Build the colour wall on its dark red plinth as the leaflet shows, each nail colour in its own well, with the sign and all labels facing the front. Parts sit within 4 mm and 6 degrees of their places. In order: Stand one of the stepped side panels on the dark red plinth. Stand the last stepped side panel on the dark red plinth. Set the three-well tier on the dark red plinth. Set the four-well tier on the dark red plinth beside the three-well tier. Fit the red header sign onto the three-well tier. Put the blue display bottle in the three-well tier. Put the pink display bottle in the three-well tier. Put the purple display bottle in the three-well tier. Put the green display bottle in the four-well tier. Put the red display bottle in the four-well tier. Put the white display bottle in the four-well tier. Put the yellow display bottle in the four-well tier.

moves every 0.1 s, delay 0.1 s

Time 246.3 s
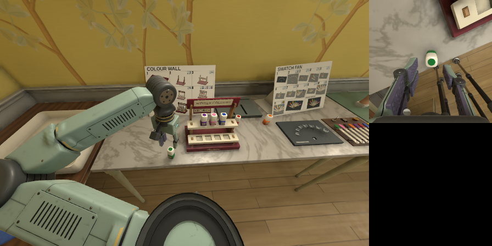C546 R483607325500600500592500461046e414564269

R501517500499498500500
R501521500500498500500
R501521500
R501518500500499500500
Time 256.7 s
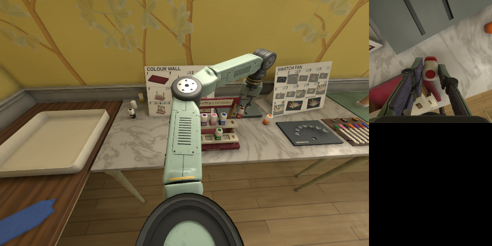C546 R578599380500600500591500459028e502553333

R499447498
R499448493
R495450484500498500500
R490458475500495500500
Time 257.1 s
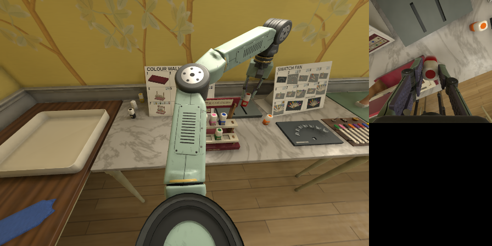C546 R577579378500600500592500460028e505545330

R486474464500491500500e475479491
R484489455499488501500e466484490
R480502452498488501500e460490491
R475510454498488501500
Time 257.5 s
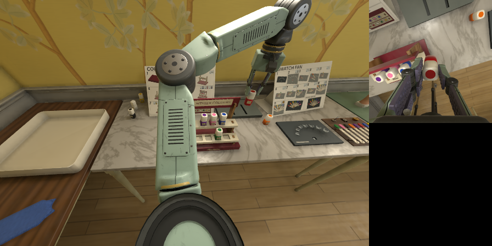C546 R570570359500600501597501475028e490535325

R468515463498489500500
R462518470498489500500
R456521478498491500500
R454522485499493501500
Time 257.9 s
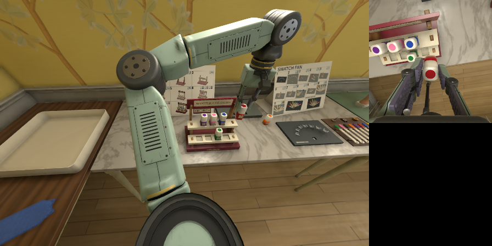C546 R556576346500600500599500489028e475535321

R453522492499493501500
R452522497499493500500
R452524500498494500500e459514479
R454527501499494501500
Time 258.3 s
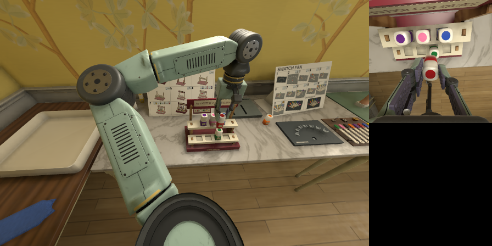C546 R533587343499600499600501500028e450541311

R461531500500495501500
R467534499500496501500
R479530499
R491522500
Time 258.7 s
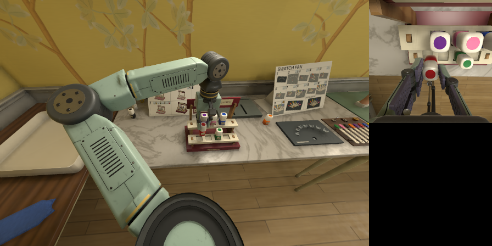C546 R520599343499600499600501506028e440547305

R497512500
hold
hold
hold
hold
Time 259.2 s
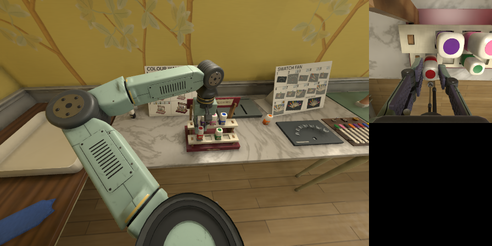C546 R518603343498600499600502506028e438550305

R500501501500500499500
R500502502
R499503502
R500504501499501500500
R500505500
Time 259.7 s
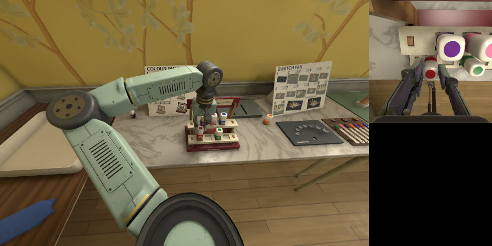C546 R518604344499600499600501506028e438551305

R500505499500500500500
R500505499
R500505500
R500505501
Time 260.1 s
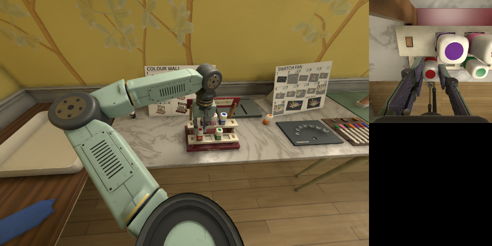C546 R518606344499600498600501506028e437552305

R500505500
R500503500
hold
hold
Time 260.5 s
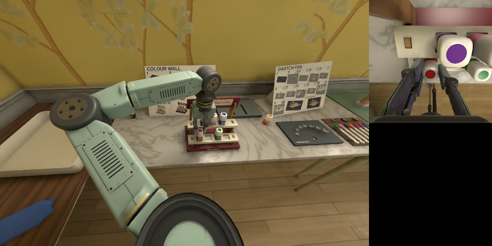C546 R518608344499600499600501506028e437553305

R500500500
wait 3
R500500500500500500515
R500500500500500500505
hold
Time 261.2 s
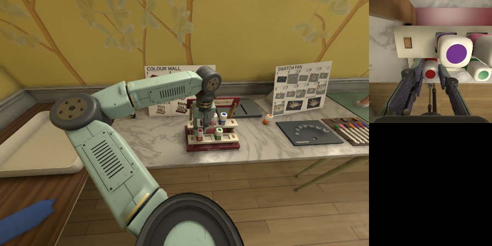C546 R518608344499600498600501506030e437553305

hold
hold
hold
R499490500
R495480500
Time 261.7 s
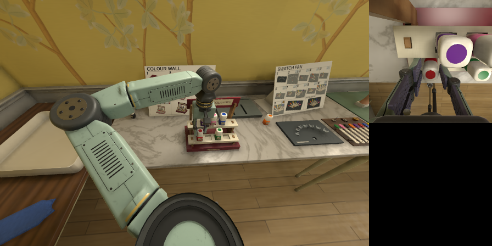C546 R518608344499600498600501506033e437553305

R478481500
R460488498
R449494496
R447498495
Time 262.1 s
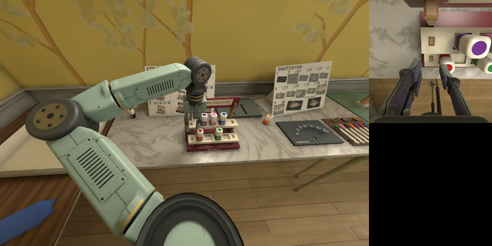C546 R506600343499600499600501506033e432551298

R448500497
R447501498e480505463
R449501497e485492460
R453501496e488492463
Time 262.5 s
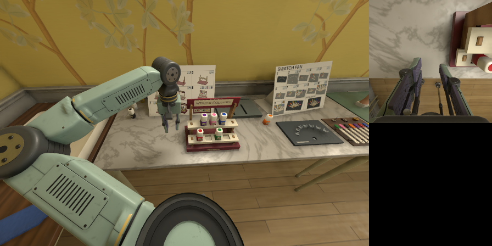C546 R483601342500600499600500506033e421556282

R464501497e491500474
R475502498e495503485
R487501499
hold
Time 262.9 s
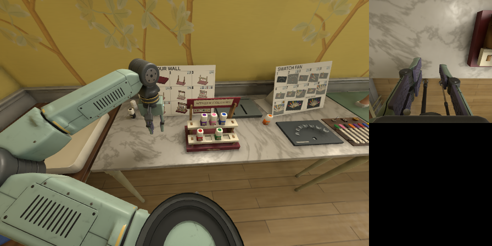C546 R468601341500600498600500506033e417555269

hold
hold
B504501500
B516502500
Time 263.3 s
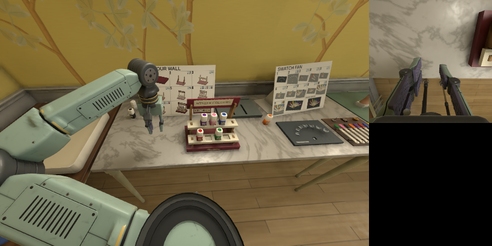C546 R468601341499600499600501506033e416555269

B532504500
B544505500
B550506500
B550507499
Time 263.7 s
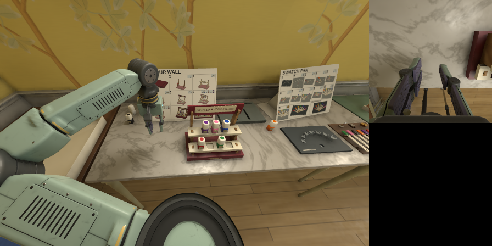C546 R468601341499600499600501506033e416555269

B542506499
B528504500
R500498498 B513501500
hold
